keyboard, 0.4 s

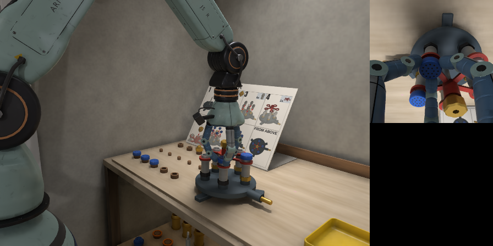R 100 252 684, -1 100 -1, -16 1 99, 27, tips 0 -23 145, 17 10 145, -19 11 145. Camera 379, 0 23 97, 100 0 0

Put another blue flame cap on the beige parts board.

> a2 r26 w3 x15
